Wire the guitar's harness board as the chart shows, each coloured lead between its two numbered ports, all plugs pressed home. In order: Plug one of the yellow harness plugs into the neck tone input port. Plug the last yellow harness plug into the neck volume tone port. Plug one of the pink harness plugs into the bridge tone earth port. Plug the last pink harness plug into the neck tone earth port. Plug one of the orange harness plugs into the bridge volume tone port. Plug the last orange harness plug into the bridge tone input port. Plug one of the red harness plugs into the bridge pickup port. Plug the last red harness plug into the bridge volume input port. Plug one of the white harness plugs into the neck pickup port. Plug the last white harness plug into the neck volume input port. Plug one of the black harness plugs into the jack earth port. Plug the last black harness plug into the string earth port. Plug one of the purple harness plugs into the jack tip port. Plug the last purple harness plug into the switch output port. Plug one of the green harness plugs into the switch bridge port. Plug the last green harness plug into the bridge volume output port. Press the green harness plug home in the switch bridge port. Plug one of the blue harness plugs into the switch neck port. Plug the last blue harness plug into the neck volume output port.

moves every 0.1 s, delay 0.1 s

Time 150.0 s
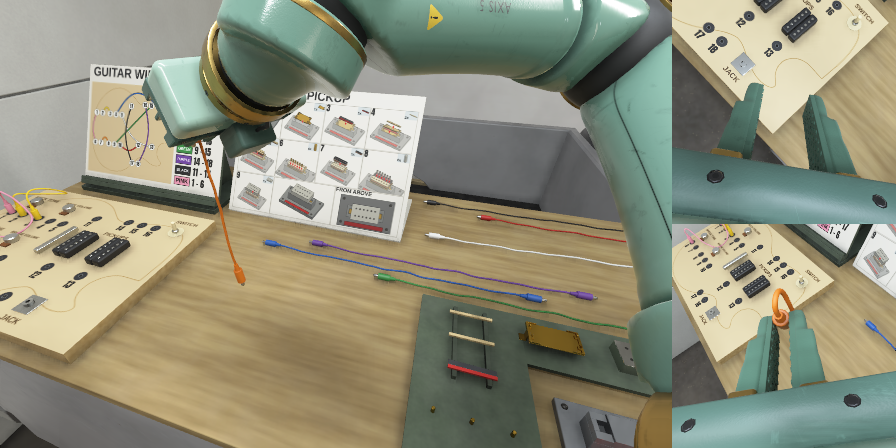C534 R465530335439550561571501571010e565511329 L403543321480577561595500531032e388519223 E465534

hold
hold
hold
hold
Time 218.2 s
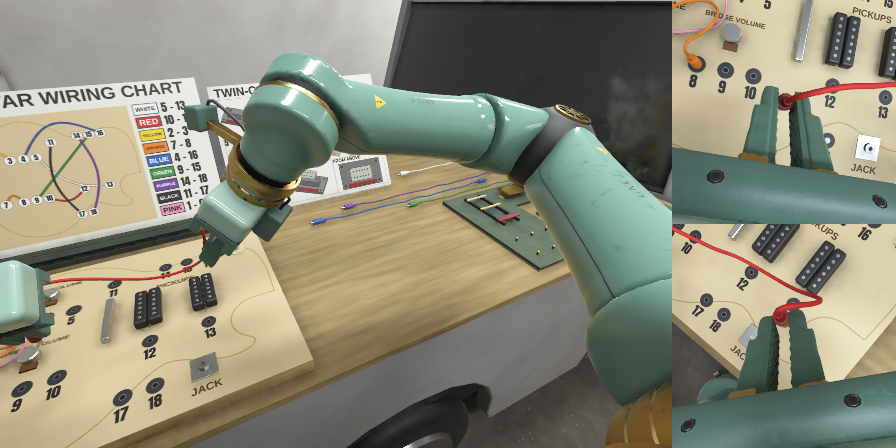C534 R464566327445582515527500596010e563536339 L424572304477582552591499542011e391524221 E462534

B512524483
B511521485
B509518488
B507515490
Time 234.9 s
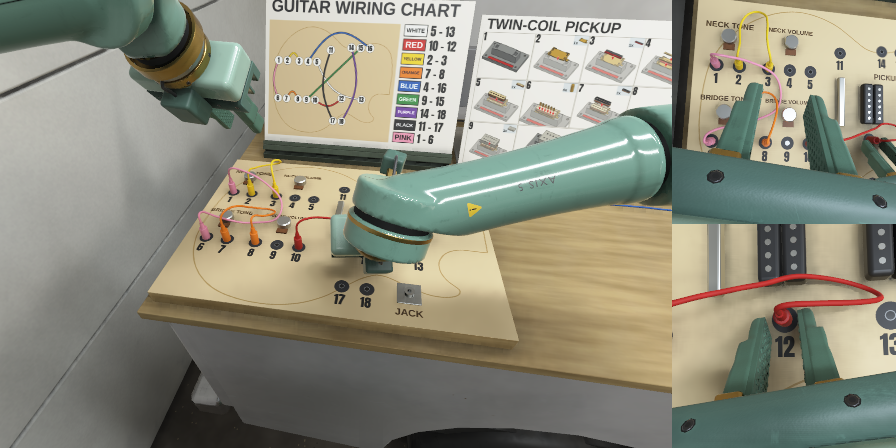C543 R515594335499582558600500502022e585530299 L472551351518579559596500471033e398520287 E500543

R501487491
R502482490
R505478490499499500504
R509474493
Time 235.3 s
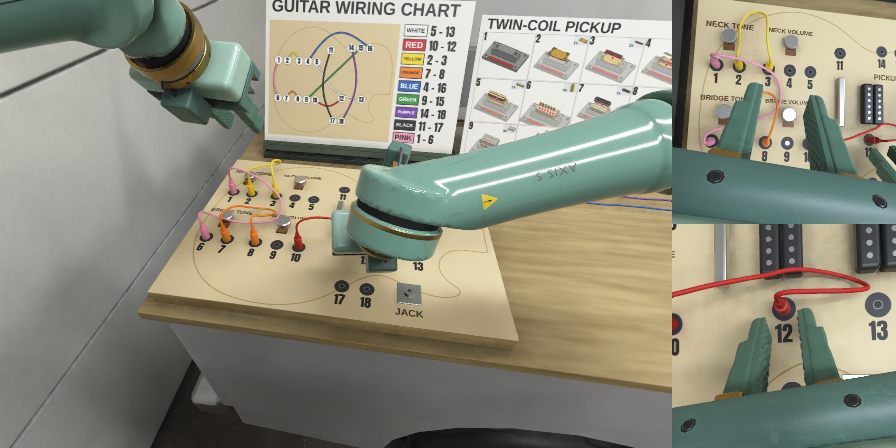C543 R515589332499581558600500502022e586526298 L472551351518579559596500471033e398520287 E500543

R515472496500498500500
R519470499500497500500
R523467503500497500500
R525466505500497500500
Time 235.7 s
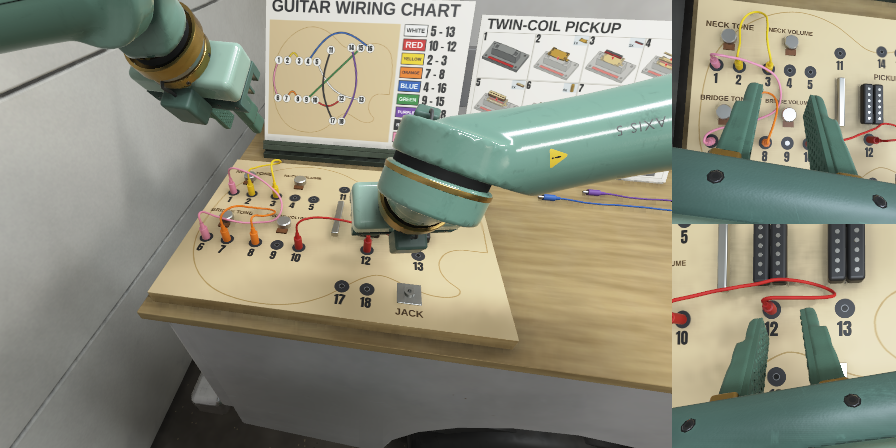C543 R521577330497582557600500505026e594519293 L472551351518579559596500471033e398520287 E500543

R525467505499498500504
R522471505499498500500
R518477505500498500497
R513485503
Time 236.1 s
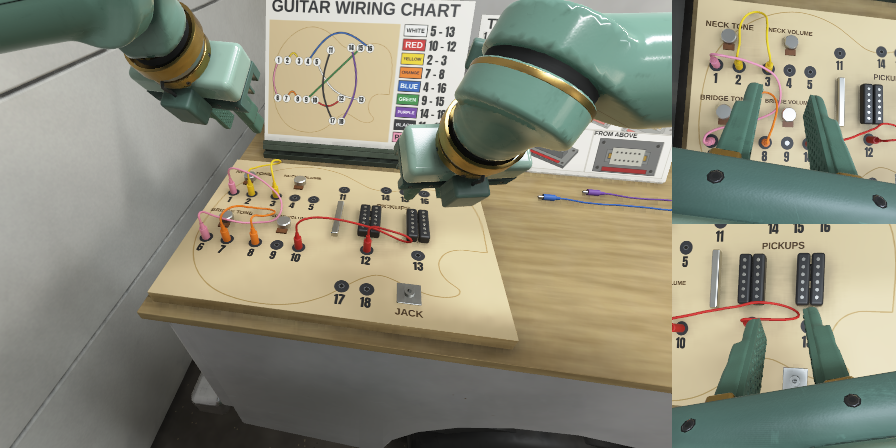C543 R531564332494582557600501509030e605514285 L472551351518579559596500471033e398520287 E500543

R508490502500499499500
R503495501
R501498500
hold
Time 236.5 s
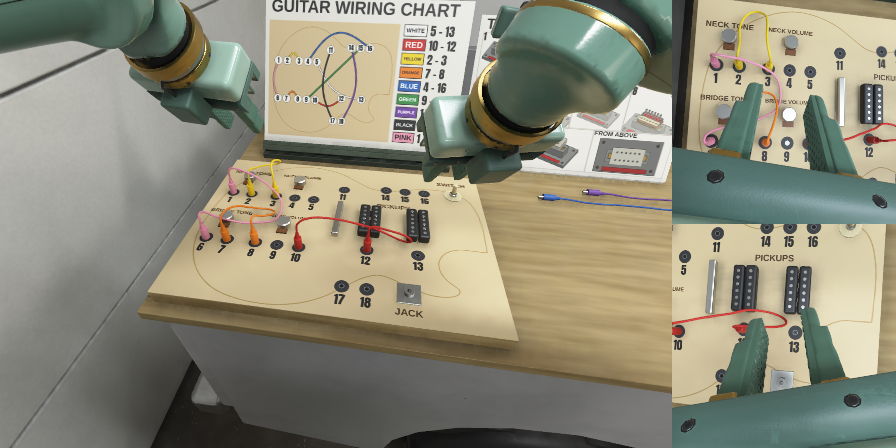C543 R535559333494582557599500511027e608513282 L472551351518579559596500471033e398520287 E500543

hold
hold
B499497502
B498492504
B497488506
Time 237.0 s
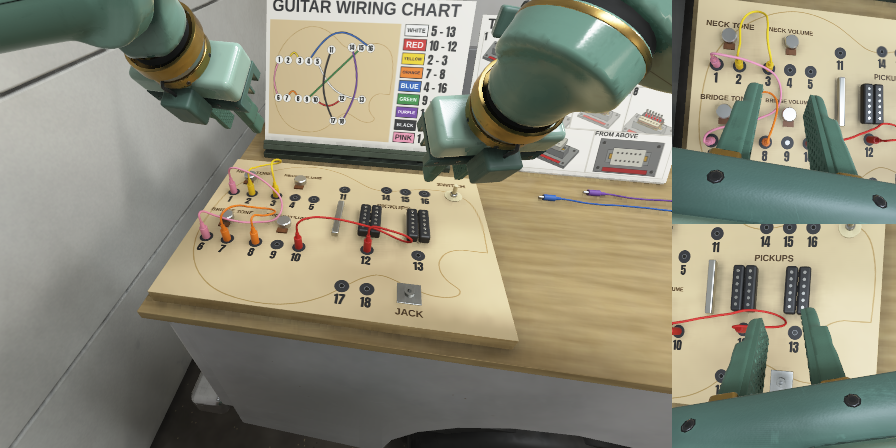C543 R535559333494582557599500511027e608513282 L472552351518579559596500471033e398520287 E500543

B495484507
B494480509
B493476511
B492472513
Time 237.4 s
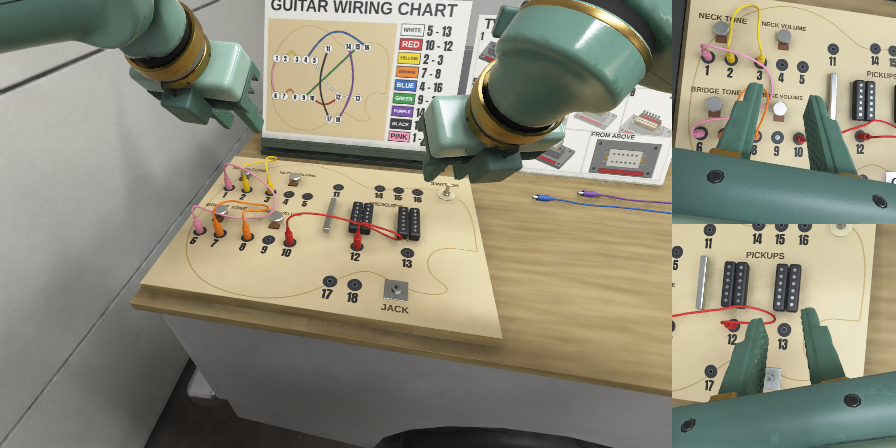C543 R535559333494582557599500511027e607513282 L472551351518579559596500471033e398520288 E500543

B491469515
B490466517
B490462518
B489459519
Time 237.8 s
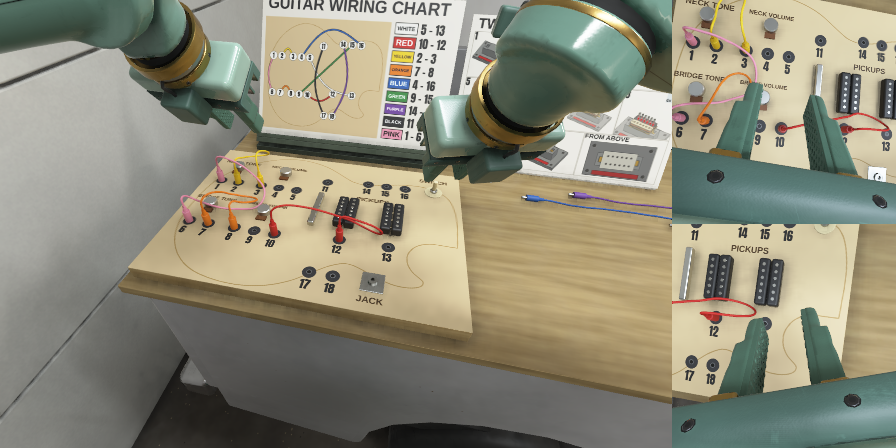C543 R535559333494582557599500511027e607513282 L472551351518579559596500471033e397520288 E500543

B488456521
B487453522
B486451523
B486449524
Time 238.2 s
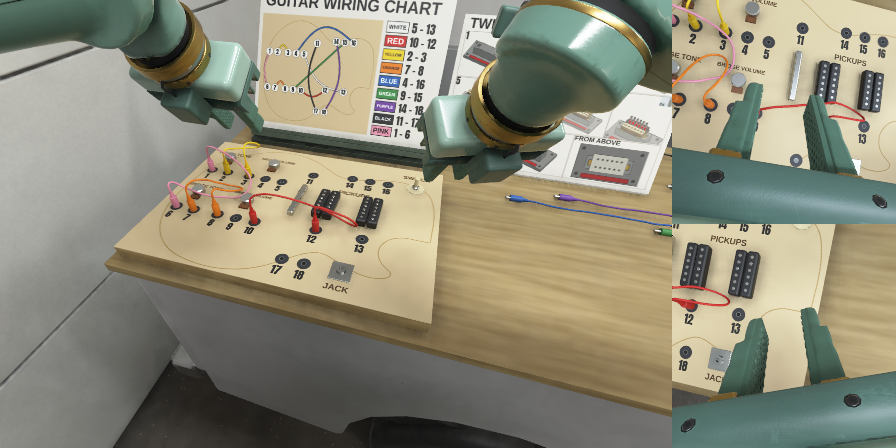C543 R535559333494582557599500511027e606513282 L472551351518579559596500471033e397520289 E500543

B486447525
B485445527
B485444527
B485443527
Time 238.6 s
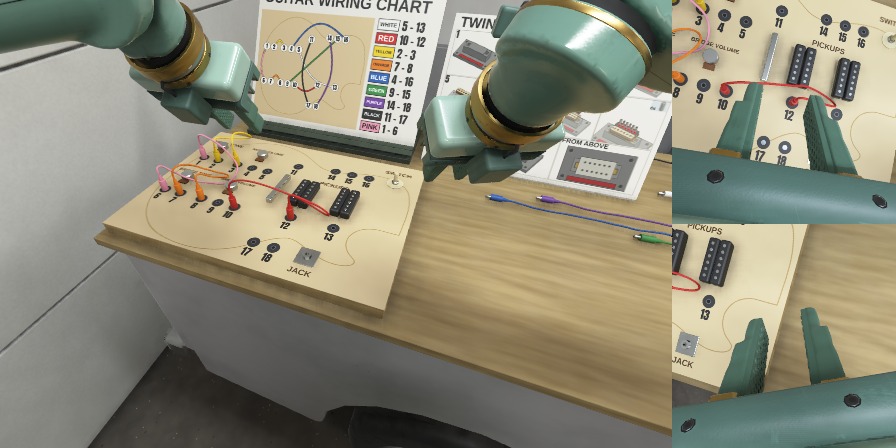C543 R535559333494582557599500511027e606513282 L472551351518579559596500471033e396520289 E500543

B484442527
B484442527
B484441528
B484441528
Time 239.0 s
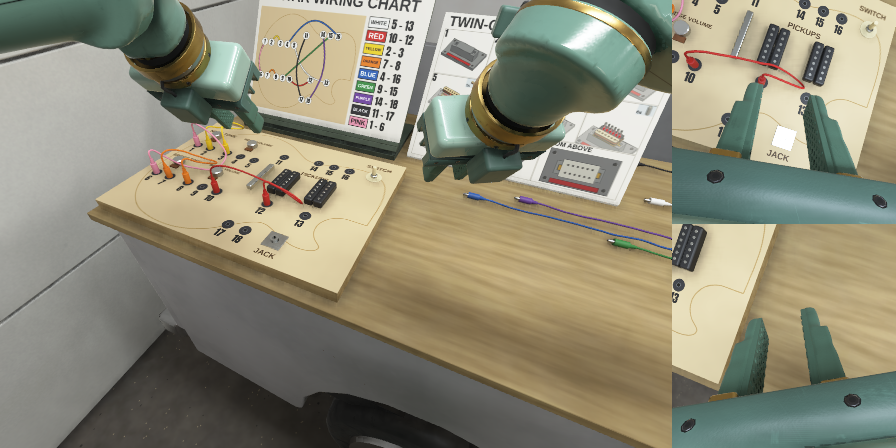C543 R535559333494582557599500511027e606513282 L472551351518579559596500471033e396520289 E500543

B484443527
B485443527
B485444527
B485445526
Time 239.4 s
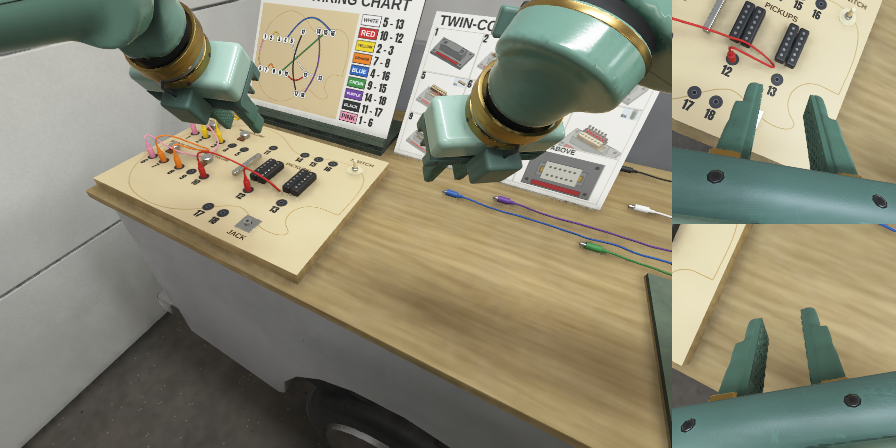C543 R535559333494582557599500511027e606513282 L472551351518579559596500471033e396520289 E500543

B486448524
B486449524
L499500500 B486451523
B487454522
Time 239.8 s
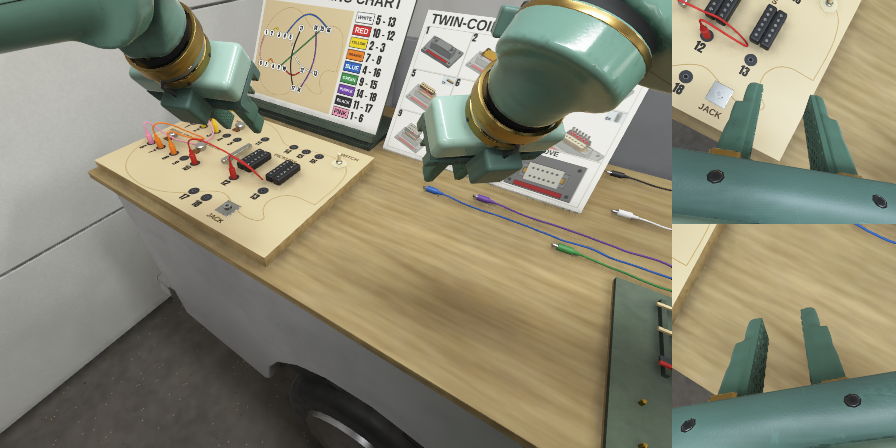C543 R535559333494582557599500511027e606513282 L472551351518579559596500471033e396520289 E500543

B488456521
B489459519
B490463518
B491466516
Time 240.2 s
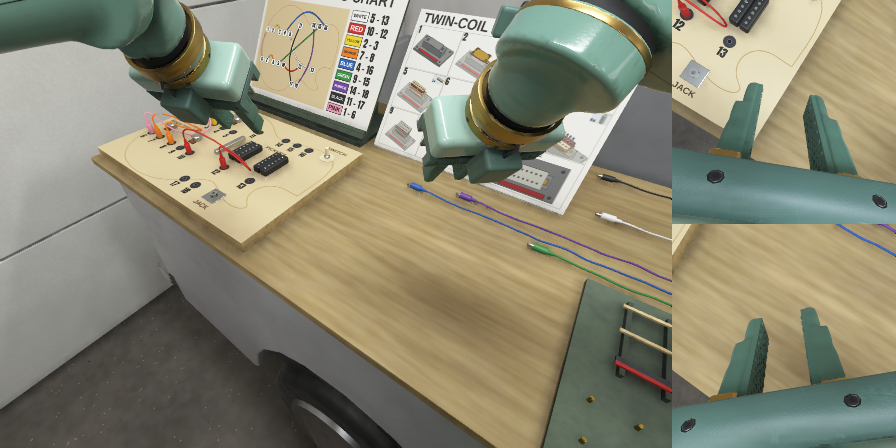C543 R535559333494582557599500511027e606513282 L472551351518579559596500471033e397520288 E500543

B491469514
B492473513
B493477511
B494481509
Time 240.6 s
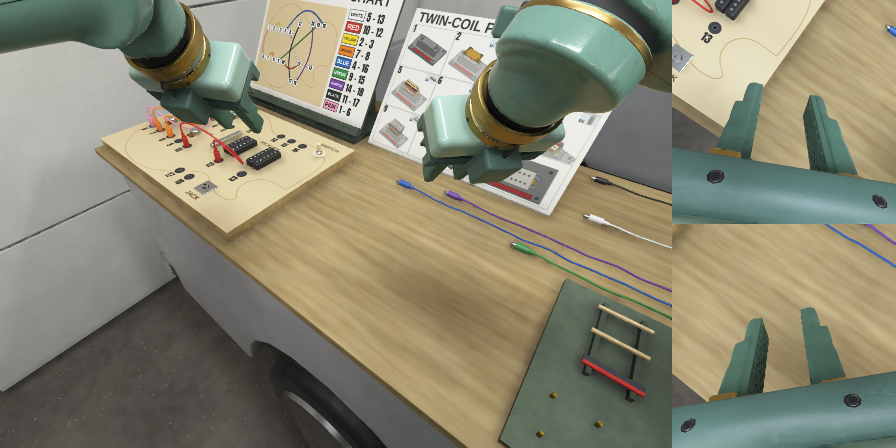C543 R535559333494582557599500511027e607513282 L472551351518579559596500471033e397521288 E500543

B496485508
B497488506
B498492503
hold
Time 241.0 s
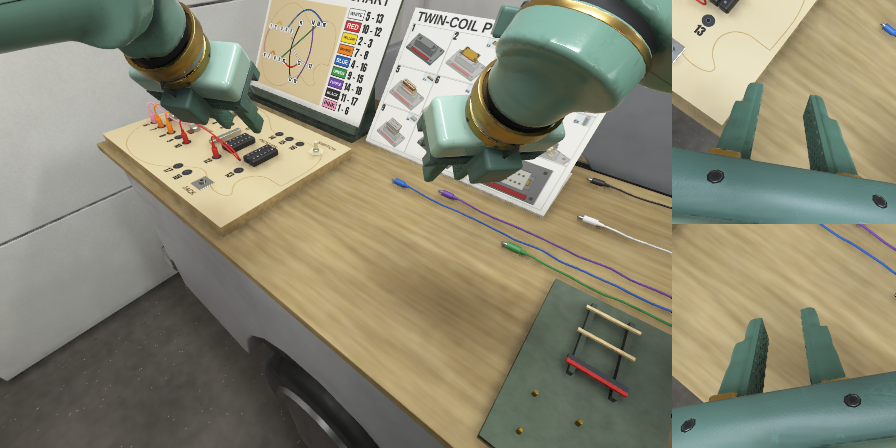C543 R535559333494582557599500511027e608513282 L472551351518579559596500471033e398520287 E500543

hold
hold
E493497
E470489
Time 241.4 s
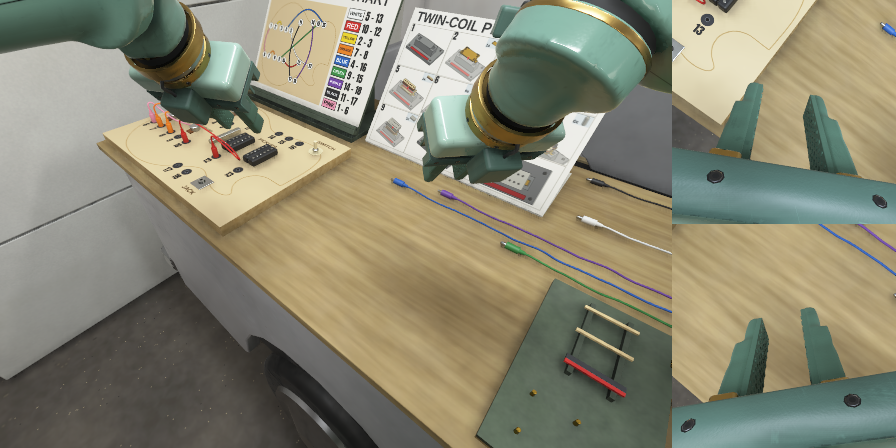C543 R535559333494582557599500511027e608513282 L472551351518579559596500471033e398520287 E500543

E440479
E415471
E409469
E427475
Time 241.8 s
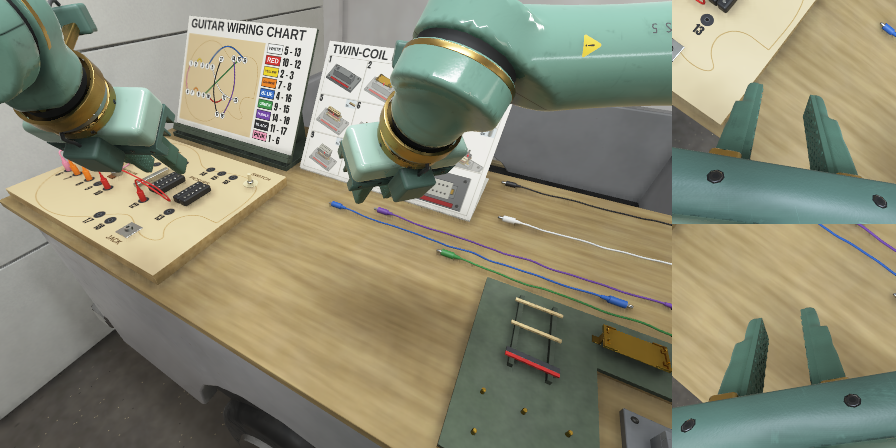C538 R508561337480582553594500535027e591515306 L442553339503579561600500496033e387522259 E486538

hold
hold
hold
hold
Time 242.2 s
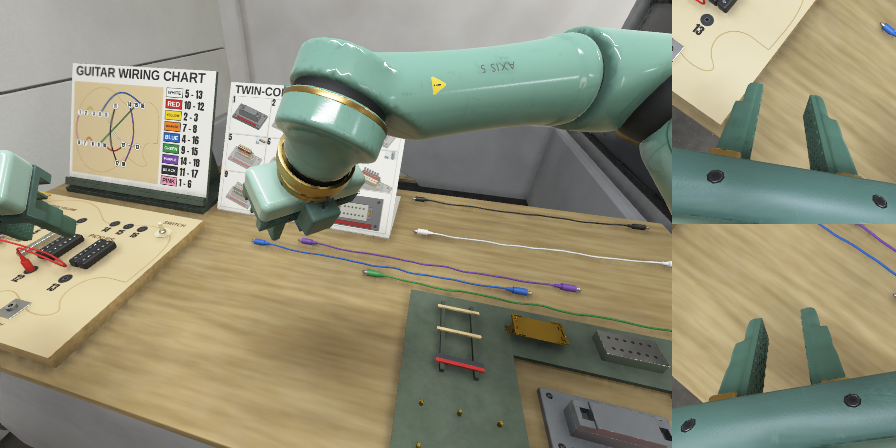C534 R486562336470582548585500553027e574517322 L421555325491579561599500515033e383524235 E474534

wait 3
R501500500499501501500
R501500501497502501500
R502500503495504502500
R503501504493506503500
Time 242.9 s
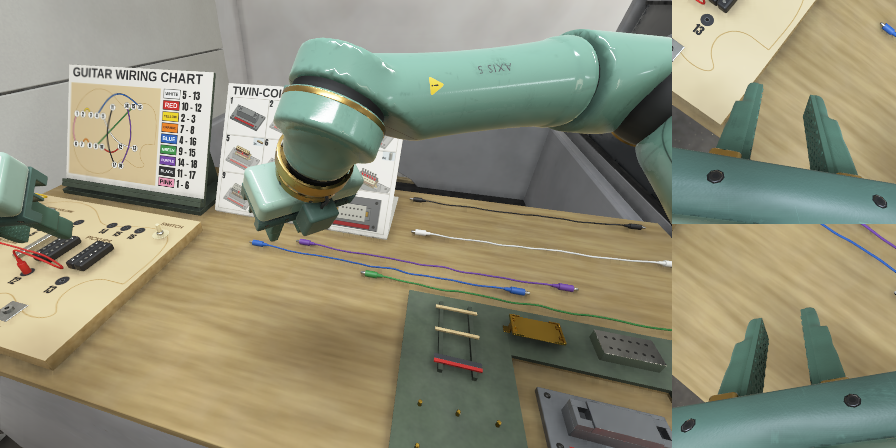C534 R486563336470583547585502552027e574517322 L421555324490579561599500516033e383524234 E474534

R505502505490508505500
R505501507488509506500
R506501508487510506500
R506502508487511506500
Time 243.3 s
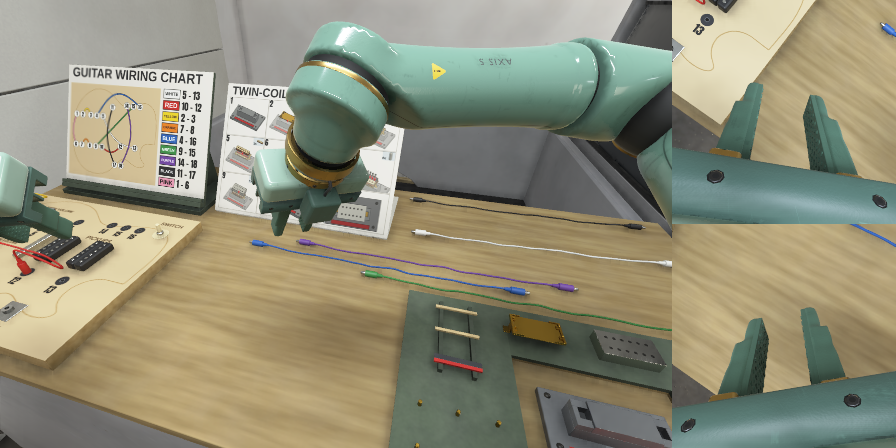C534 R488563339469587538590514541027e577521323 L421555324490579561599500516033e383524234 E474534

R506502508487511506500
R506502508487511506500
R507502508487511506500
R508502508487511506500
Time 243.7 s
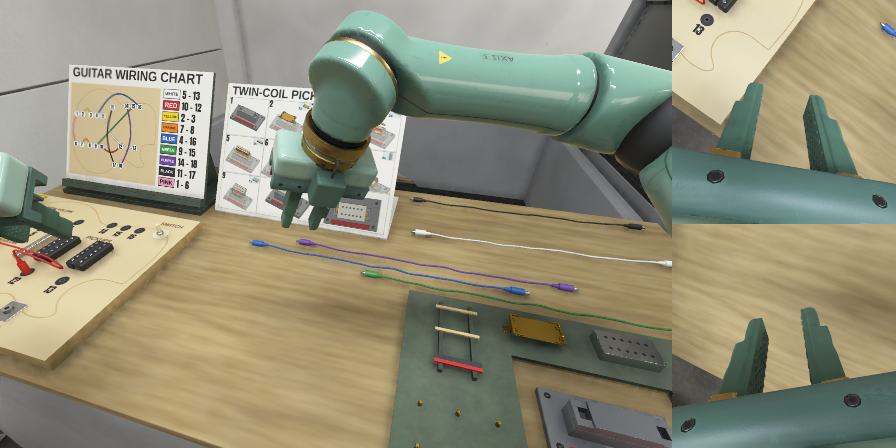C534 R490564342466591526593529521027e580525323 L421555324490579561599500516033e383524234 E474534

R508502509488511506500
R508502509488512506500
R508503509487512506500
R509503509487512506500
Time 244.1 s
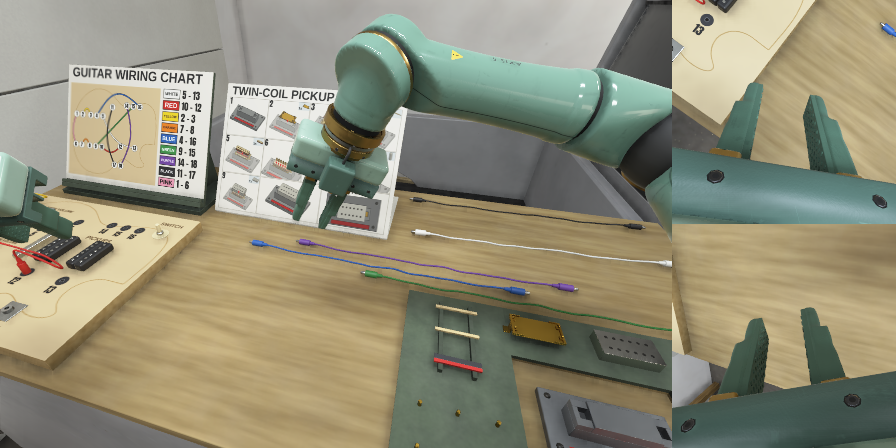C534 R493565346461591515592539499027e584529323 L421555324490579561599500516033e383524234 E474534

R510503509488512506500
R511504510488512506500
R511504511489512506500
R511504511489512506500
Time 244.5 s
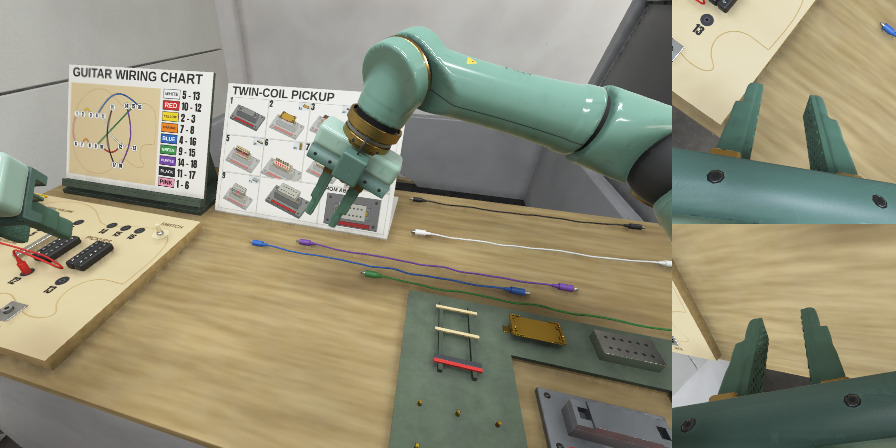C534 R497567351455589505586545474027e588534322 L421555324490579561599500516033e383524234 E474534

R511505511488512506500
R512506512488513506500
R513506512489513506500
R514506512489513506500
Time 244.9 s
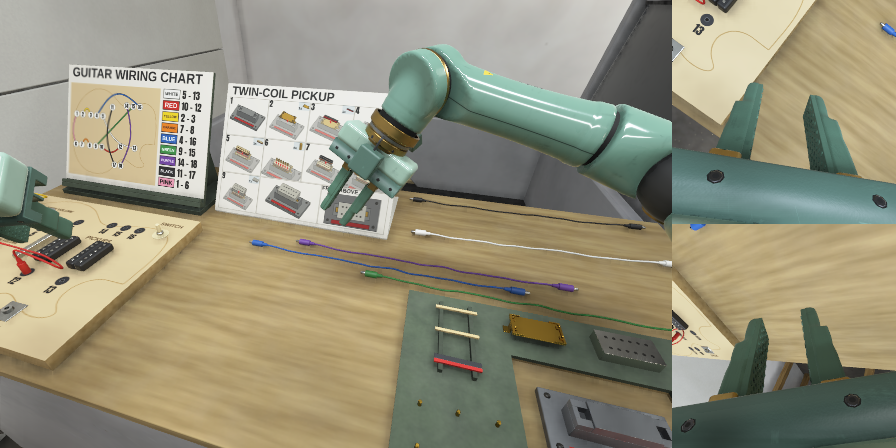C534 R502569356448585499575545451027e592538321 L421555324490579561599500516033e383524234 E474534

R515506512489513506500
R516507513489513506500
R517507514490513506500
R518508514490514506500
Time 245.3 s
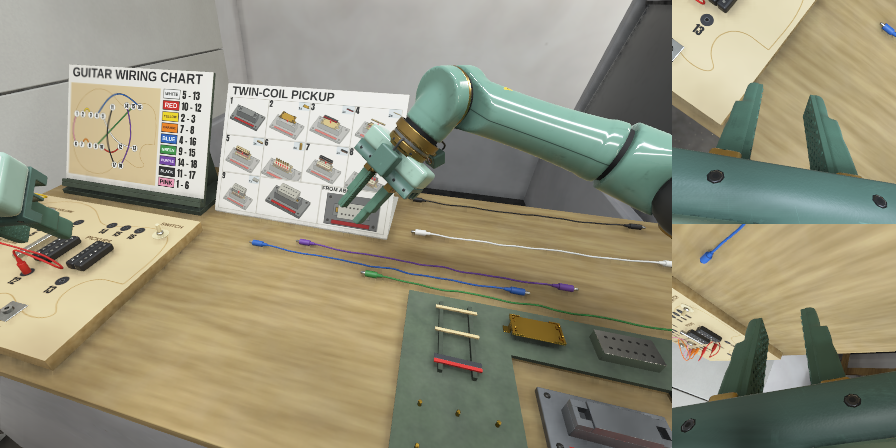C534 R509572362440580496559541431027e597542318 L421555324490579561599500516033e383524234 E474534

R519509513490514505500
R521509514490514505500
R522509514490514506500
R522510515490514506500
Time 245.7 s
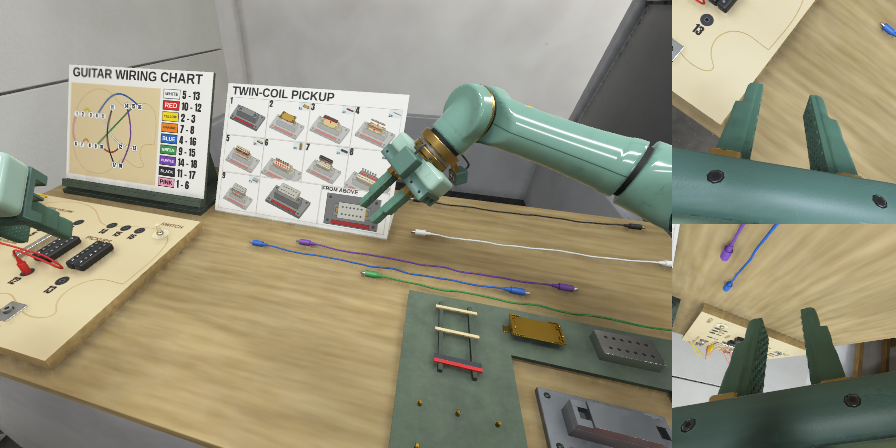C534 R517576368433574498540533414027e602546315 L421555324490579561599500516033e383524234 E474534

R524510515491514506500
R524510514491514506500
R526510515491515506500
R528511515492515506500
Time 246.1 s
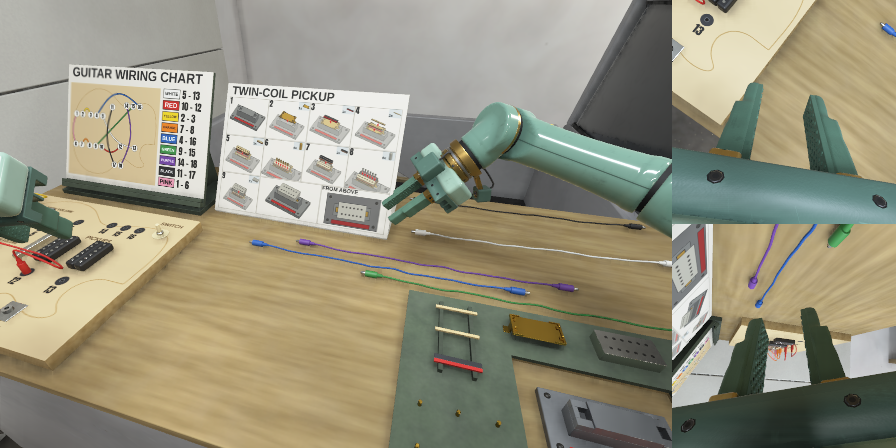C534 R527581374426567502518523404027e607549312 L421555324490579561599500516033e383524234 E474534

R529511515492515506500
R530510515492515505500
R529510515493515505500
R527510516494513505500
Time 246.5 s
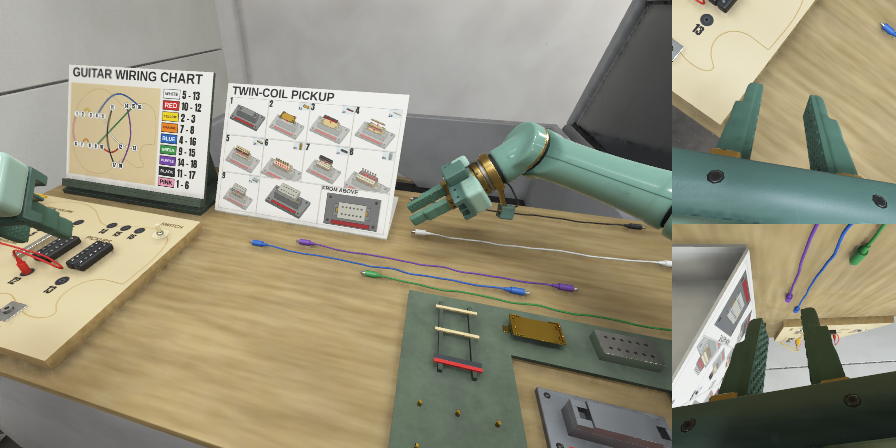C534 R540585381422561511494511401027e611551308 L421555324490579561599500516033e383524234 E474534

R520510518495511504500
R513509519496508503500
R506508518497505501500
R501505516499503501500
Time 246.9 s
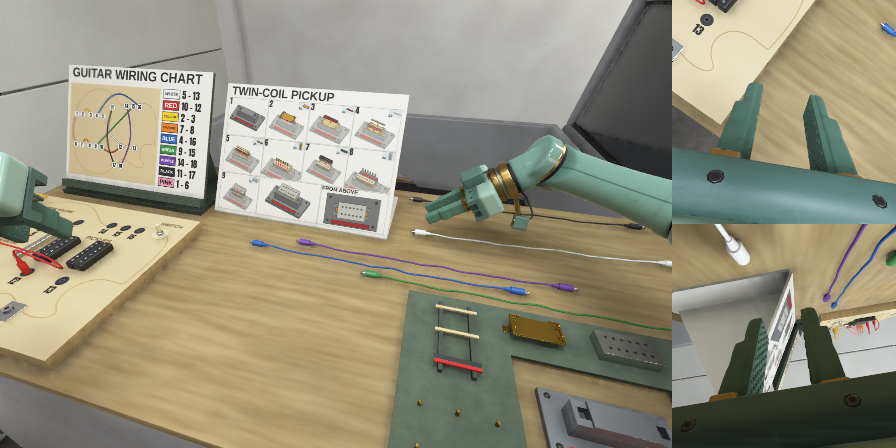C534 R549590389421558519477502403027e610553308 L421555324490579561599500516033e383524234 E474534

R498503512
R498502508500501500500
R499500504
hold
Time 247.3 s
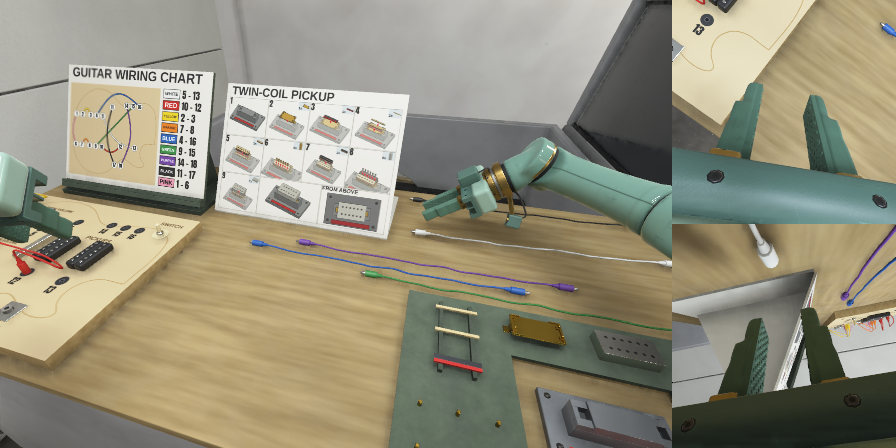C534 R549592395421557521474500403027e606555312 L421555324490579561599500516033e383524234 E474534

hold
R500501499
R500504500
R500506500
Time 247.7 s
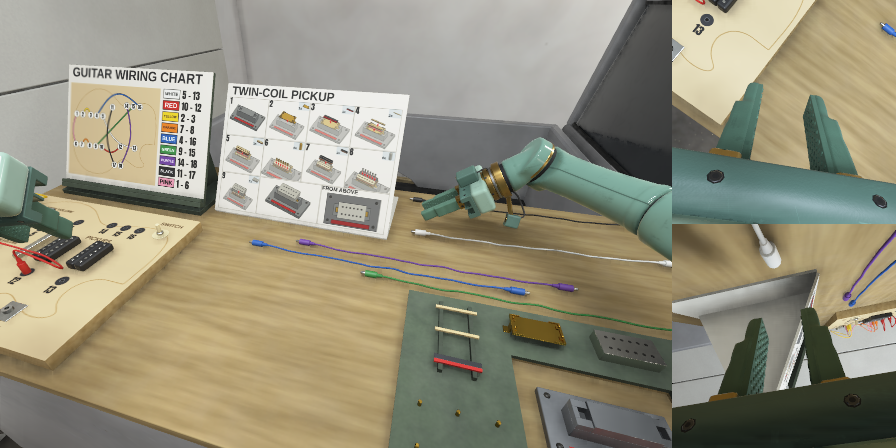C534 R548592395421557521474500403027e605555312 L421555324490579561599500516033e383524234 E474534

R500509499500499500503e498499502
R500512499
R499514500500499500500
R499515500500499499500
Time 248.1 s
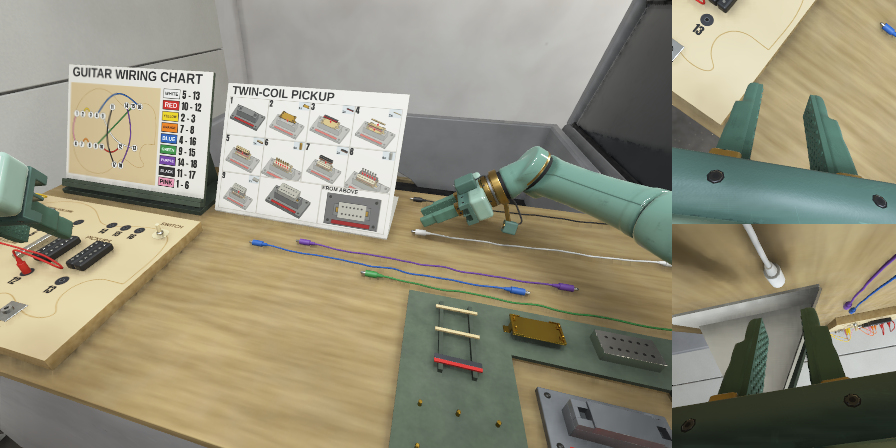C534 R548597395421557520475500403027e605555313 L421555324490579561599500516033e383524234 E474534

R500515499500499499503
R501513499500499500494
R500510500
R499507500500499500500
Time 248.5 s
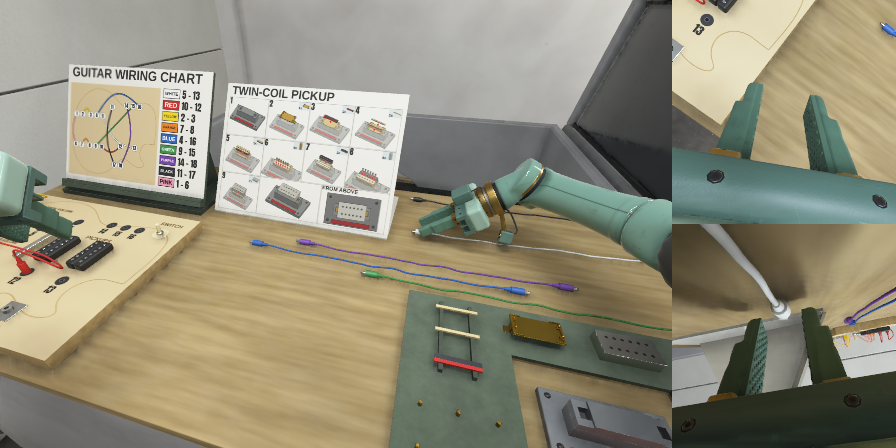C534 R548603395420558519477500403024e602558314 L421555324490579561599500516033e383524234 E474534

R500504500
hold
R500500499
R500500499500500500476
hold
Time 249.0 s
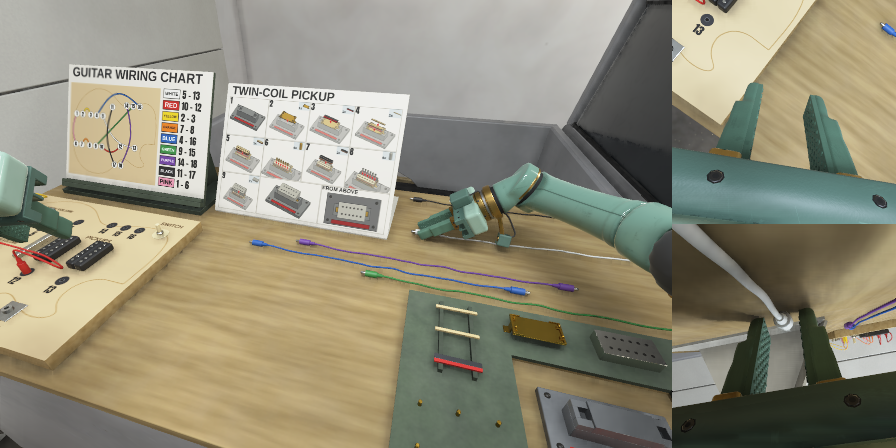C534 R548605395420558518478500403024e601559314 L421555324490579561599500516033e383524234 E474534

hold
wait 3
R500498500
R501495499
R501490499501500499500
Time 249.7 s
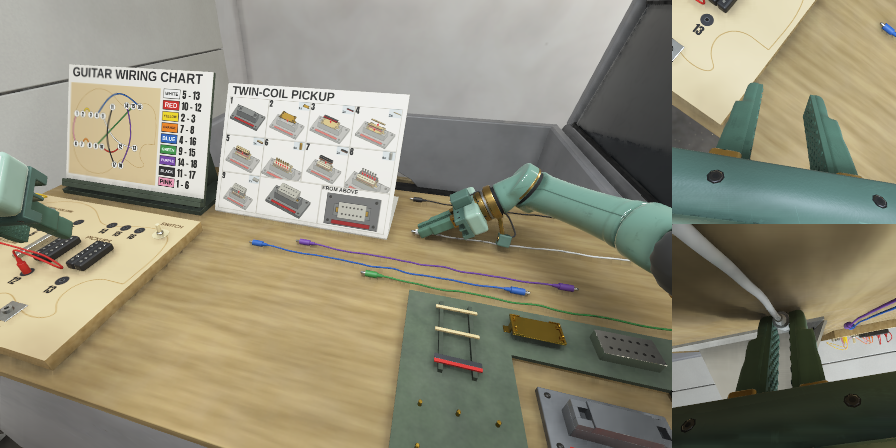C534 R548605395420558518478500403010e601559314 L421555324490579561599500516033e383524234 E474534

R502486499502499499500
R504483498503498499500
R505480497504498499500
R507477496505498499500
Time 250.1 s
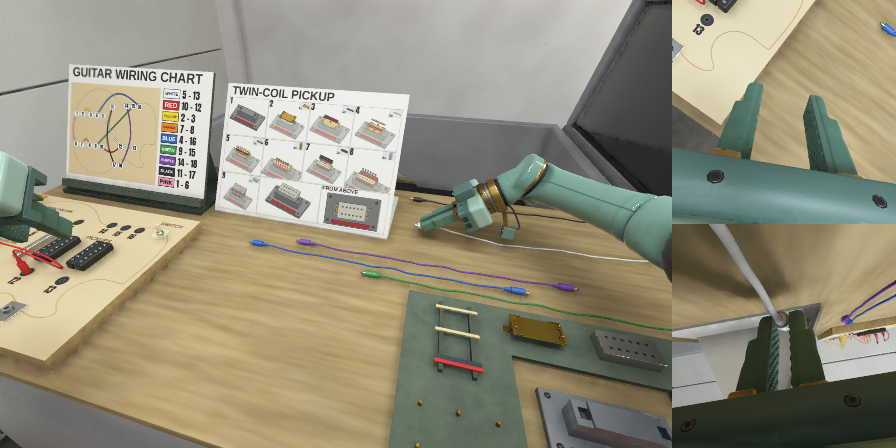C534 R549600395421558519479503402010e603556313 L421555324490579561599500516033e383524234 E474534

R508474495506497499500
R510470495507497498500
R511467495508497497500
R512463493509497497500
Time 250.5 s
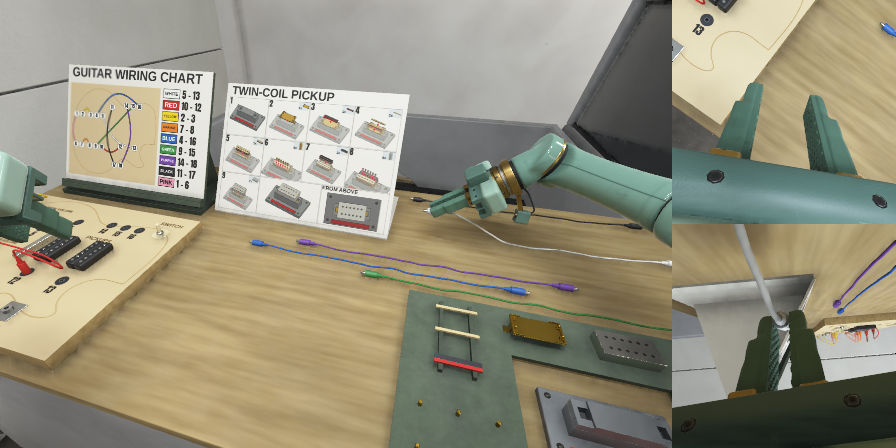C534 R553589393422558521482512402010e608552310 L421555324490579561599500516033e383524234 E474534

R513460492510496497500
R515458492511496497500
R515458492512496496500
R515458490513495496500
